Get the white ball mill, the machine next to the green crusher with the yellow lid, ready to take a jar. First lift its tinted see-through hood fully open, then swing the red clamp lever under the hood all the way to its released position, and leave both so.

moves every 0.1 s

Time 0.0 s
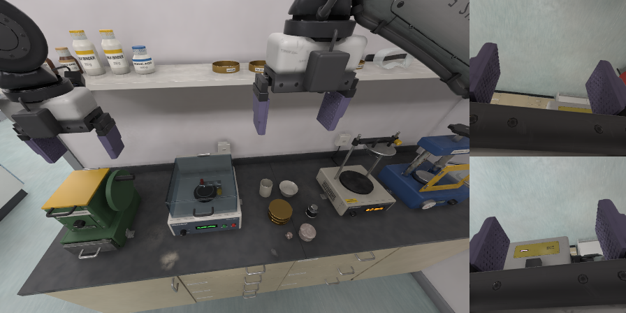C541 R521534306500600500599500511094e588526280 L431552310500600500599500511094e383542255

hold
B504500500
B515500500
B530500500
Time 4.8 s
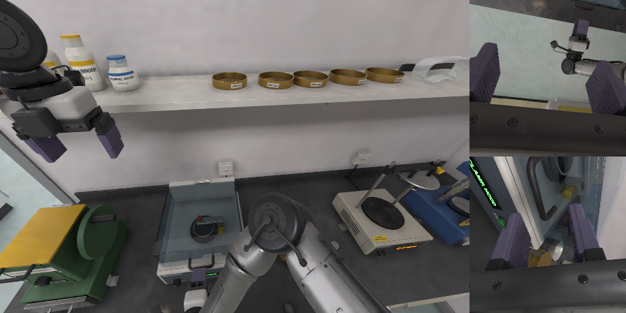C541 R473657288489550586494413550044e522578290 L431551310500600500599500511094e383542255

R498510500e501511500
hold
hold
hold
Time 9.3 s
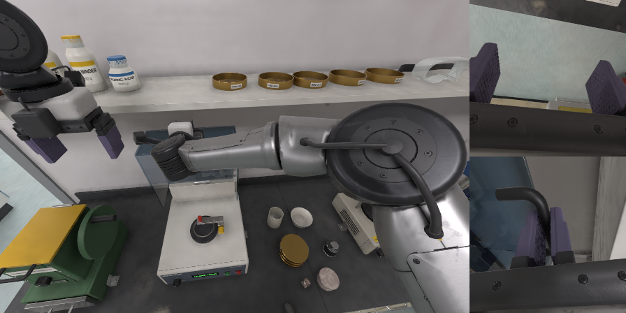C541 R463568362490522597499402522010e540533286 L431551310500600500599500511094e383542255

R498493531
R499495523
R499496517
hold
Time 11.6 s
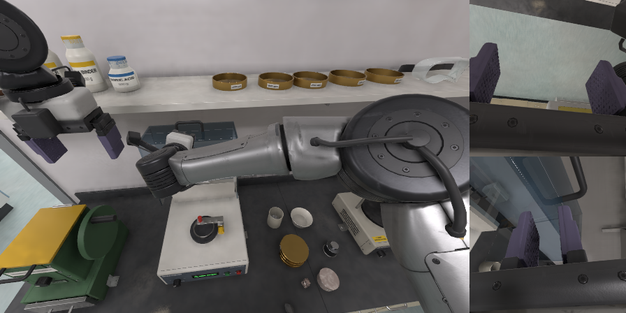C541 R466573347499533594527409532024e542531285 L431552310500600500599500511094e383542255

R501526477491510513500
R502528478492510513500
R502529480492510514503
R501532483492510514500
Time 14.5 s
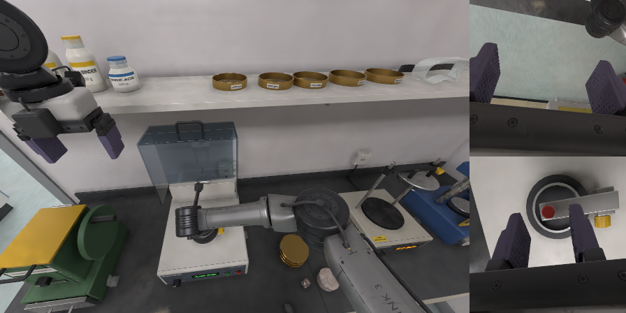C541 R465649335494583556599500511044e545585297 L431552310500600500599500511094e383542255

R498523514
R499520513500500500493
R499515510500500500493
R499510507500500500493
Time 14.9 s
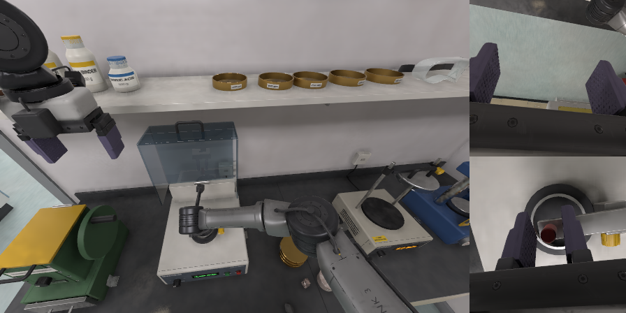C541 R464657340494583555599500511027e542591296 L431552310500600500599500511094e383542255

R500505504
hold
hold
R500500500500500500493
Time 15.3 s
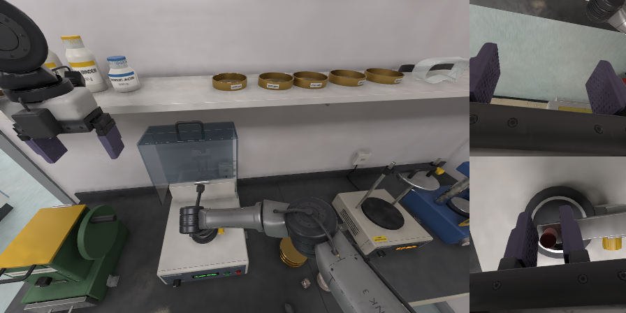C541 R464657341494583556599500511022e541591295 L431552310500600500599500511094e383542255

hold
R500500500500500500493
hold
R501500500500500500494
hold
R501500501500500500494
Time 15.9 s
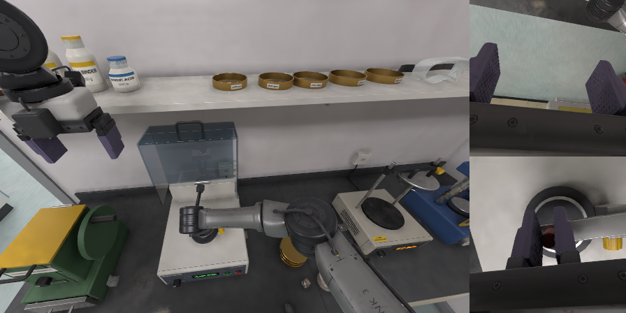C541 R464657341494583556599500511016e541592295 L431552310500600500599500511094e383542255

R501499507500501502500
R502497516500503504500
R507495527501506507500
R513494533502507509500
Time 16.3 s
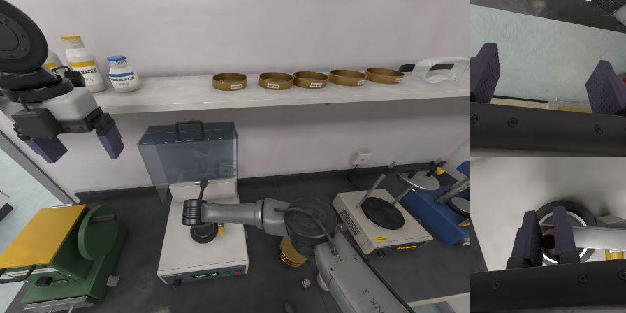C541 R465656348492583556600506505016e541592295 L431552310500600500599500511094e383542255

R521494534504509509500
R528494532506509509500
R533495525506509507500
R535497517506508505500
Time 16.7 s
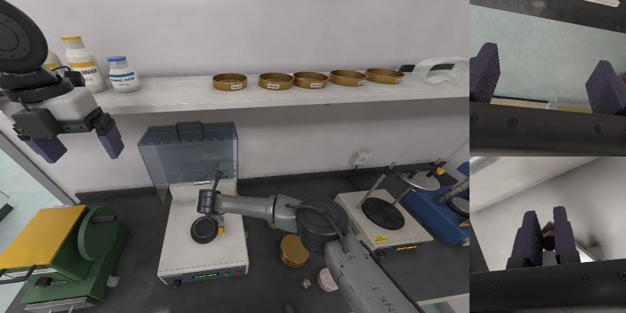C540 R475654360491577563598518493016e548593296 L431551310500600500599500511094e383542254

R531499509505506504500
R525500504504505502500
R516501500503503501500
R509501499502502500500
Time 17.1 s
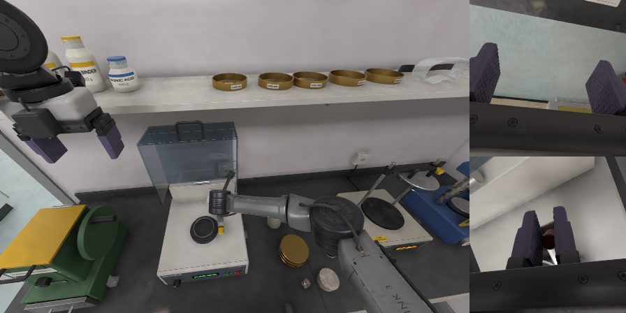C540 R484653362492573568597521488016e556593297 L431552310500600500599500511094e383542254

R505501499
hold
hold
R503501499500500500521
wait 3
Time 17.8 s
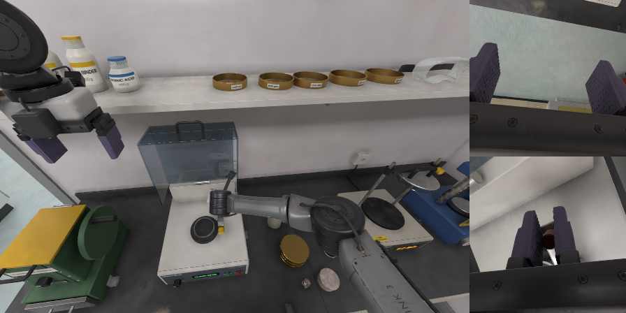C540 R484653362493573568597521488016e557593297 L431551310500600500599500511094e383542254

hold
R500500499
hold
hold
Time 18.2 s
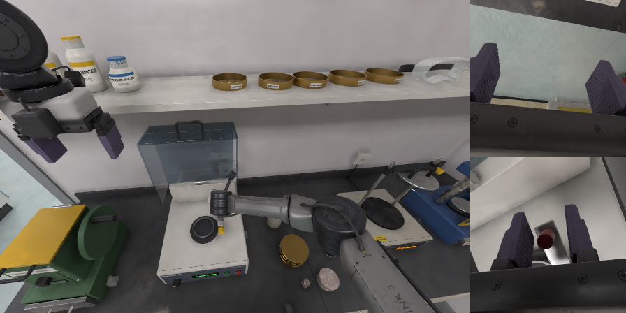C541 R485654362493573568597521488037e557593297 L431552310500600500599500511094e383542255

R500499498
R501492492
R502484483500500500515
R505478472
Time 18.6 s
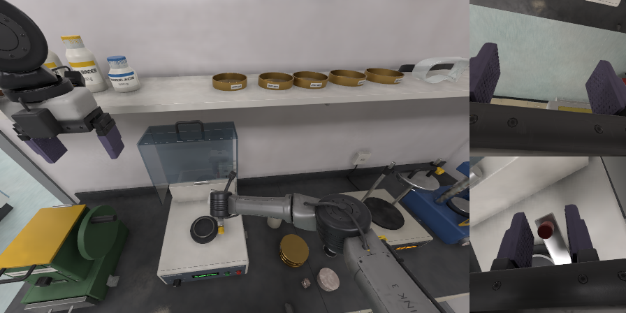C541 R485650358493573568597521488037e560591298 L431552310500600500599500511094e383542255

R507475463500500500537
R510475458e526489500
R511477456500500500540e524491499
R512482454499501500540e520490499
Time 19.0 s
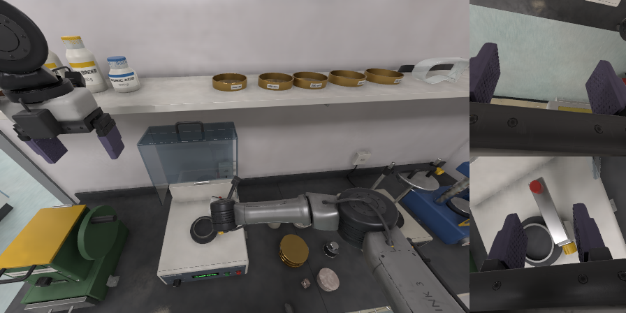C541 R489641342492573568597521488055e570586298 L431552310500600500599500511094e383542255

R512484453499501500539
R513486453
R513487454
R511491462
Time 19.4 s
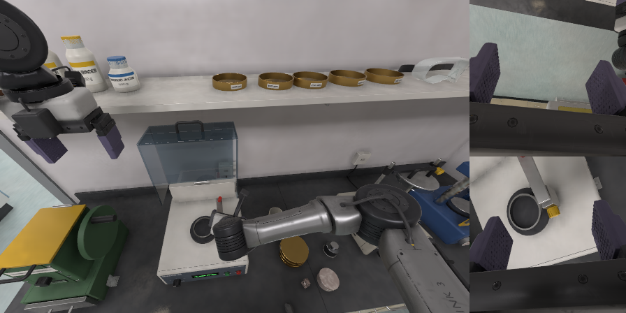C541 R494634323492573568597522488091e577582297 L431552310500600500599500511094e383542255

R508494472
R504497486
R501499495
hold
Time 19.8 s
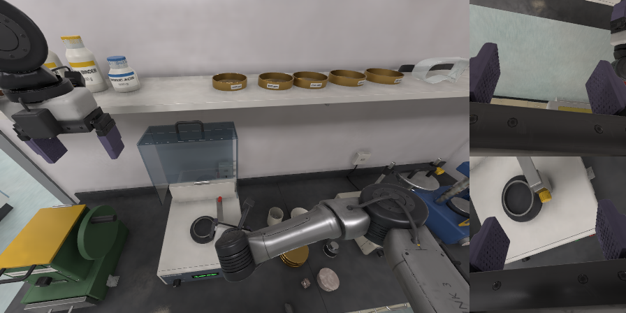C541 R496633315493573568597521487094e578581297 L431552310500600500599500511094e383542255

hold
hold
hold
hold
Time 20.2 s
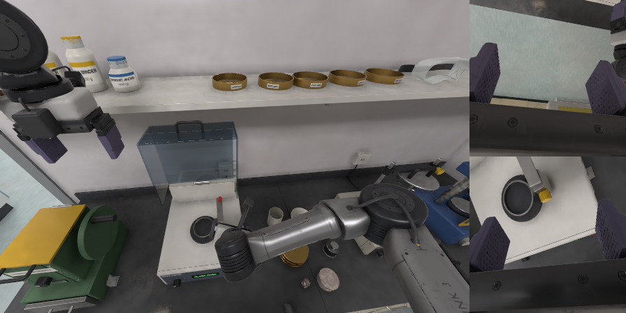C541 R496633315493573568597521487094e578581297 L431552310500600500599500511094e383542255

hold
hold
hold
hold
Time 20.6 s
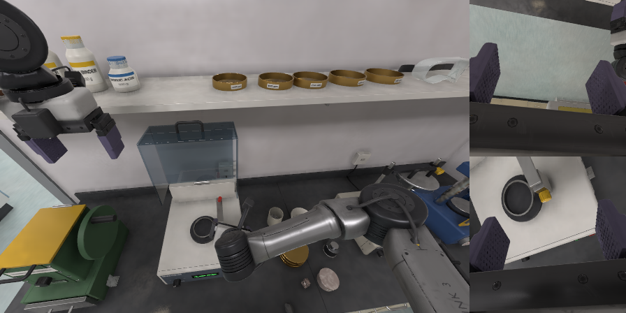C541 R496633315493573568597521487094e578581297 L431552310500600500599500511094e383542255

done
